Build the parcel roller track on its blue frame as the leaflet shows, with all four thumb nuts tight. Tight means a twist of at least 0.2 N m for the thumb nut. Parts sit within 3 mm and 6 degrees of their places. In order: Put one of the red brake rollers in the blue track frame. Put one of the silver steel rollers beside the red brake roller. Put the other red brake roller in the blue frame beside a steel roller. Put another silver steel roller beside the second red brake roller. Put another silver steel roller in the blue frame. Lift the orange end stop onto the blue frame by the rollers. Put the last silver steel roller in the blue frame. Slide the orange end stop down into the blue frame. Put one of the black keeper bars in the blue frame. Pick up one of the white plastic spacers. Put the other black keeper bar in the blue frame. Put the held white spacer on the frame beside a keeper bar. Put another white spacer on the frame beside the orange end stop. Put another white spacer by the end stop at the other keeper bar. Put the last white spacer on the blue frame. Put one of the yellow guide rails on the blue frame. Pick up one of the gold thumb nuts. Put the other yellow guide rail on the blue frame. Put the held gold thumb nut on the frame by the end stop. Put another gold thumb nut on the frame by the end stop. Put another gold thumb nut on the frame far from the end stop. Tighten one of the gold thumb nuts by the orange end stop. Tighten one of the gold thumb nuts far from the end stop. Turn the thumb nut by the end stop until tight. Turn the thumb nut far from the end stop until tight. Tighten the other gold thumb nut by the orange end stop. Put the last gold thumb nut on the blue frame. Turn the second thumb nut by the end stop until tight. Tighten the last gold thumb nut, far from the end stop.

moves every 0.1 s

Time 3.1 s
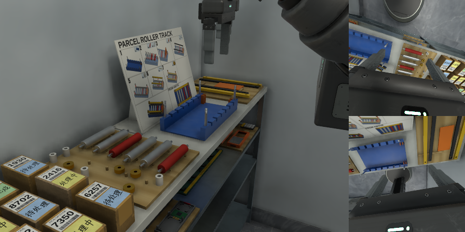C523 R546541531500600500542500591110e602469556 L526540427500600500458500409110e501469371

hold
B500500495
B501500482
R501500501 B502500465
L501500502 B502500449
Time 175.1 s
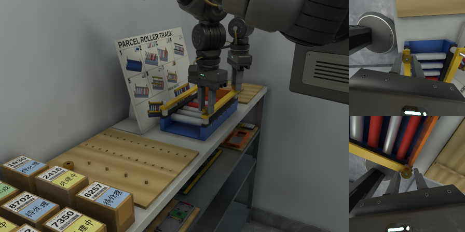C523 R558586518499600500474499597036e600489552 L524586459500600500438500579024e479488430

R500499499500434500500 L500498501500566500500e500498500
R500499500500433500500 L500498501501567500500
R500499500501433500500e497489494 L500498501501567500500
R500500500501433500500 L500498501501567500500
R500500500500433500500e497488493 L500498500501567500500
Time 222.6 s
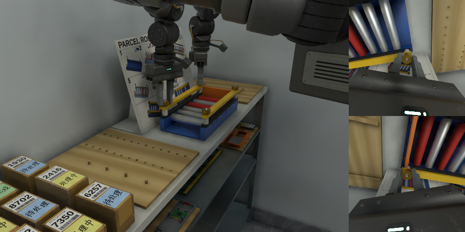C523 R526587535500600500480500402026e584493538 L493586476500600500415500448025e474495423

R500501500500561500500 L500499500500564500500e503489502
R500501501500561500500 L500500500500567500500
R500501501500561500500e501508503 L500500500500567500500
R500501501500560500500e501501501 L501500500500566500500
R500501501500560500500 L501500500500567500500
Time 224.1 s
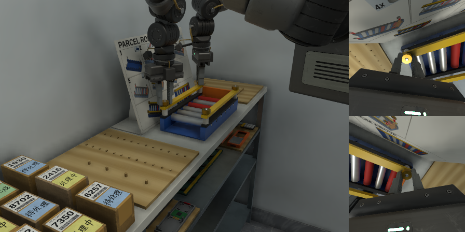C523 R526587535500600501492499600025e584498540 L493586476500600500592500538024e479483427

hold
L501499500500504500500
hold
hold
R501501499500511500500 L501499500500524500500e498504499
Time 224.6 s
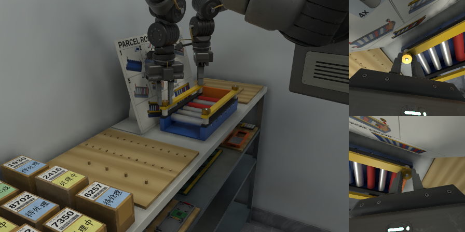C523 R526587535500600501499499600024e584498540 L493586476500600500596500529024e479483427

R501501499500522500500e500499500 L501500500500549500500
R501501499500529500500 L501500500500564500500
R501501499500528500500 L501500500500563500500e498503498
R501500499499519500500 L501500500500542500500
L501500500500519500500
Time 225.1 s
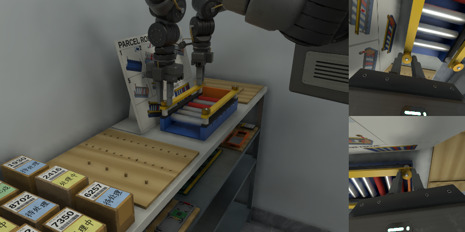C523 R526587535500600500534500594025e584498540 L493586476500600500584500446024e478484426

R500500499500503500500
hold
hold
R500500499500513500500e500496499 L501500500500525500500
R500500500500525500500 L501500500500549500500e499499498
R500499500500533500500 L501499500500564500500
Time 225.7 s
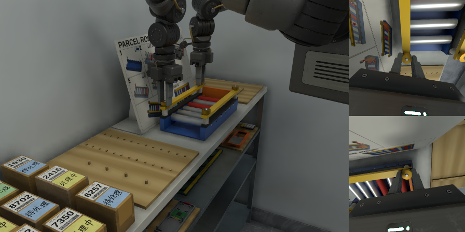C523 R526587535500600501548499588026e584498540 L493586476500600500564500423024e479484426

R500499500500532500514e500505501 L500499500500566500500
R500499501500522500512 L500498500500568500500
L500498499500562500515
R500500500 L500498499500540500512
R500498499 L500498499500510500500
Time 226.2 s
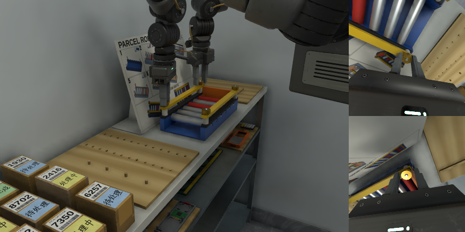C523 R526587535501600501572499569038e584499540 L493587476500600500470500404024e480481427

R500490499 L500498499500475500500
R503480500500500500540 L500500500500450500500
R519474510500500500540e521472515 L500501500500436500500
R537473521500500500540e537468528 L500501500500433500500
R552472530500500500540e550468536 L501500500500433500500
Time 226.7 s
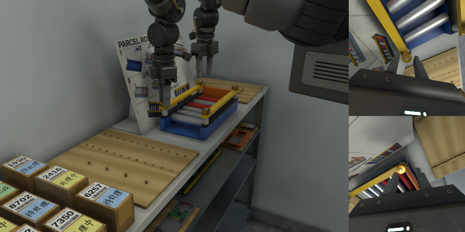C523 R532578538500600501572499569054e591491545 L493586476500600500543500410036e478485426

R556471532499500500540e555470534 L502499501500433500500
R555471533499500500540e555468528 L501500501500433500500
R550473531500500500528e552473522 L500501499500433500500
R539478524 L499500499500433500500
R526485516 L500500499500438500500
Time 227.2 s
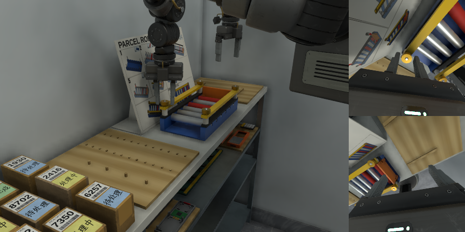C523 R557565553499600501572500569110e616478558 L493586476500600500600500499036e476490424

R514492509 L500500500500458500500
L500500500500481500500
hold
hold
hold
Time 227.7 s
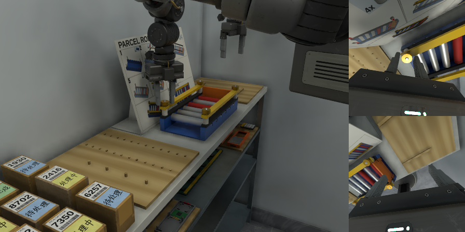C523 R560563555500600501572500569110e619477559 L493586476500600500593500536036e475492424

L500500501500476500500
L500501501500451500500e499506500
L500501501500435500500
L500500501500434500500e500499500
L500500500500433500500e501498501
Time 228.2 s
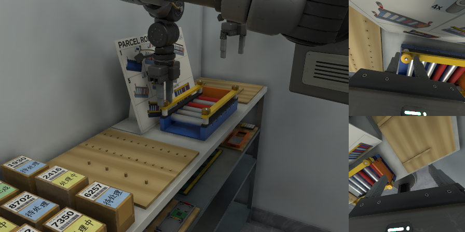C523 R560563555500600501572500569110e619477559 L493587477500600500546500589036e475494423

L500500500500433500500
L501500500500433500500e500500500
L500500500500433500500e501497501
L500500499500433500500
L501499499500434500500e500500500
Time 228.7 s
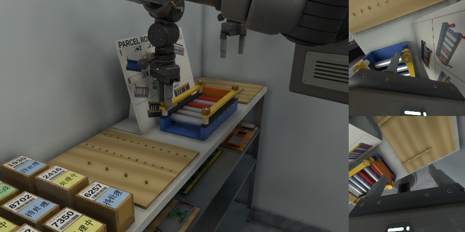C523 R560563555500600501572500569110e619477559 L493587477500600500439500580036e475494423

L500499499500434500500e501497501
L499500500500434500500
L500500500500433499500e499504499
L500500500500434499500e501499501
L500500499500432500500
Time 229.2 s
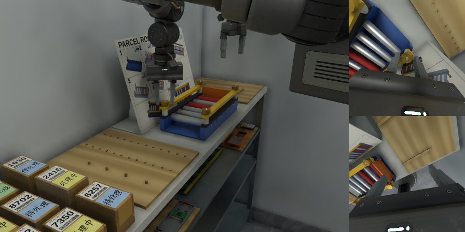C523 R560563555500600501572500569110e619477559 L493586476500600500402500482036e475494423

L500500499500437500477e499502499
L501500499500461500500
L500500500500491500500
L500500500500525500500
L500500501500550500500
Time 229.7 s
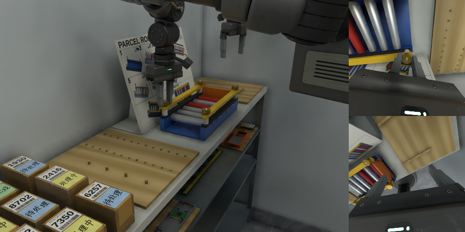C523 R560563555500600501572500569110e619477559 L493586476500600500420500440026e475494423

L500500501500564500500e503490502
L500500501500567500500
L500500501500567500500
L500500501500567500500e504491504
L500500501500567500500
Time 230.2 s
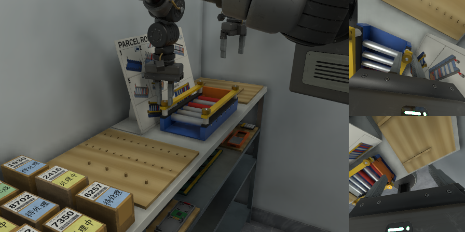C523 R560563555500600501572500569110e619477559 L493587476500600500410500543026e476490424

L501500501500567500500e505488504
L501500501500566500500
L500500501500567500500
L500500501500567500500e505489504
L500500501501567500500e503494502
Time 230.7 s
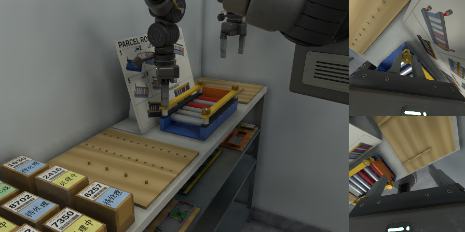C523 R560563555500600501572500569110e619477559 L493587476500600500499500600025e478485426

L500500501501567500500e500498499
L500500501500567500500
L500500501500566500500e499502500
L500501501500567500500
L500501501500567500500
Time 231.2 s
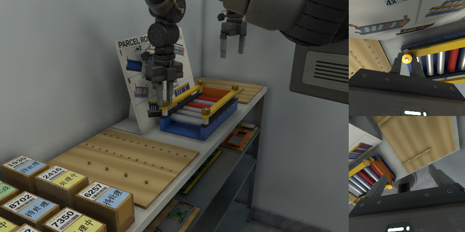C523 R560563555500600501572500569110e619477559 L493587476500600500589500545024e478484426

L500501501500567500500e500502501
L500501501500567500500
L500500501500567500500e499502499
L500500501500567500500e499502499
L500500501500566500500
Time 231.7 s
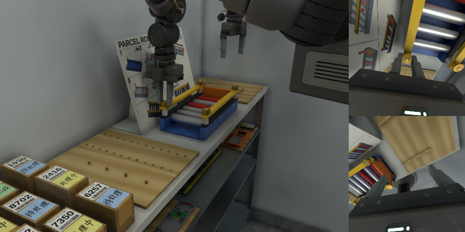C523 R560563555500600501572500569110e619477559 L493587476500600500579500439024e478484426

L500500501500561500500
L500500501500557500500e500501501
L500500501500553500500
L500499501500549500500
L500499501500533500500
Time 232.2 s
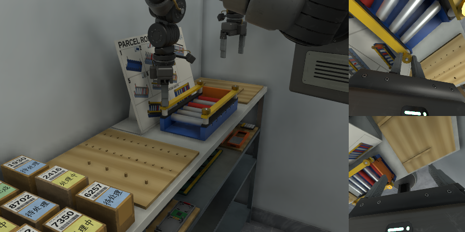C523 R560563555500600501572500569110e619477559 L493587476500600500498500400024e479484427

hold
hold
L500499501500500500500
hold
L500499501500499500515
L500499501500496500512
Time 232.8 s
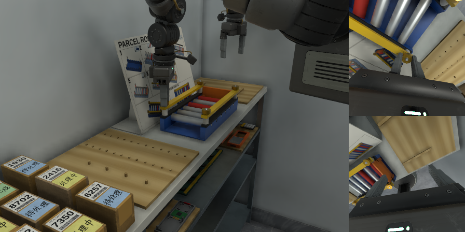C523 R560563555500600501572500569110e619477559 L493587476500600500485500401024e479483427

L500499501500481500500
L501500500500458500500
L501500499500441500500
L500500499500434500500
L499500500500434500500e497508498
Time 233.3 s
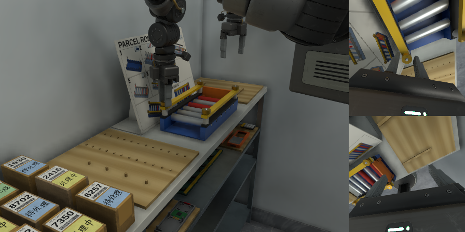C523 R560563555500600501572500569110e619477559 L493586477500600500551500414036e477487425

L499500500500433500500
L500500500500448500477
L500500500500474500500
L501501500500503500500
L500500500500522500500
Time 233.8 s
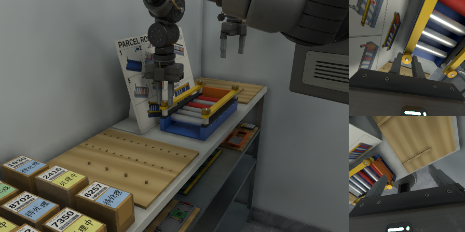C523 R560563555500600501572500569110e619477559 L493587477500600500592500462026e476489425

L500500500500531500500
L500500500500535500500
L500500500500529500500
L500500500500517500500
hold
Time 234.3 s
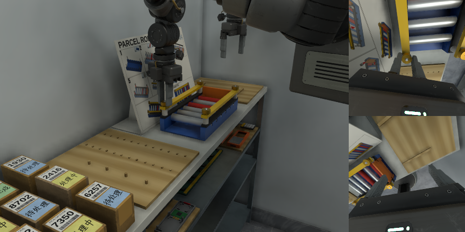C523 R560563555500600501572500569110e619477559 L493587476500600500567500426026e477488425

L500500501
hold
L500500501500502500500
L500500500500513500500
L500500500500524500500e502493501
L500500500500531500500
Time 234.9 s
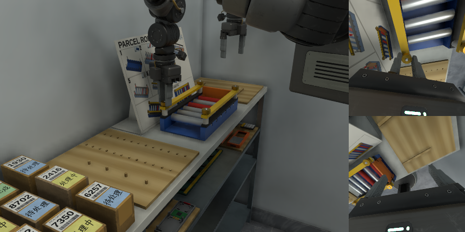C523 R560563555500600501572500569110e619477559 L493587476500600500554500416026e477487426

L499500500500531500515
L499500500500521500512
hold
hold
L500499500
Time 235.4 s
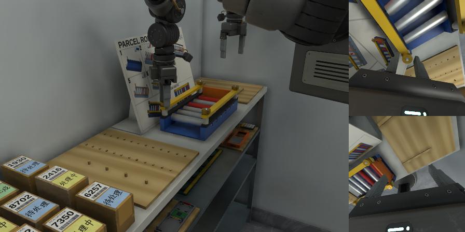C523 R560563555500600501572500569110e619477559 L493587477500600500528500404038e478485426

L501492499
L501484497501500500540
L503476486501500500540
L504473472500500500540
L506469458500500500540
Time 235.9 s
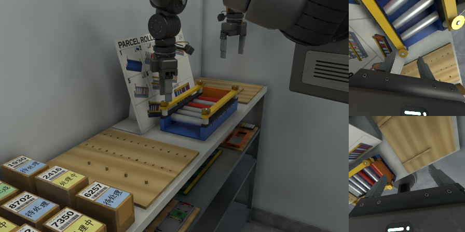C523 R560564556500600501572500569110e619477559 L494579472500600500528500404065e477480420

L507468451500500500540
L508469453500500500531e498477454
L507472458e501479459
L506480469
L504487479
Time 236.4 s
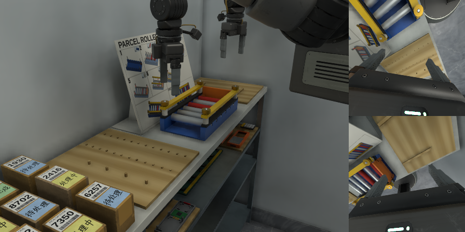C523 R560563555500600501572500569110e619477559 L497565451499600501528501404110e476470399

L502494489
hold
hold
hold
hold
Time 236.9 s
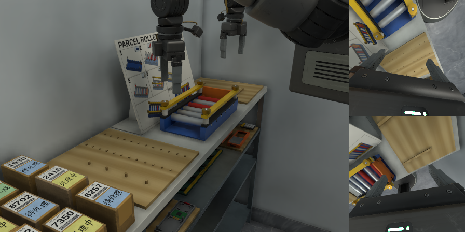C523 R560563555500600501572500569110e619477559 L498564448500600500528500404110e476469396

hold
hold
hold
hold
hold
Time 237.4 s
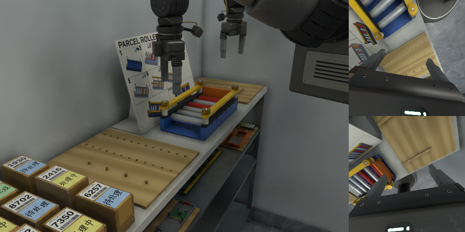C523 R560563555500600501572500569110e619477559 L498564448500600500528500404110e476469396

hold
hold
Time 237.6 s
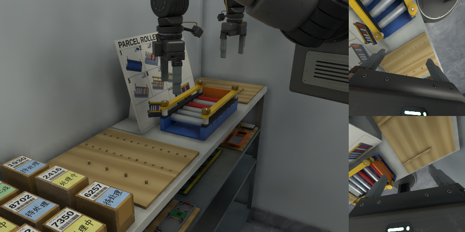C523 R560563555500600501572500569110e619477559 L498564448500600500528500404110e476469396

hold
R500500500
done
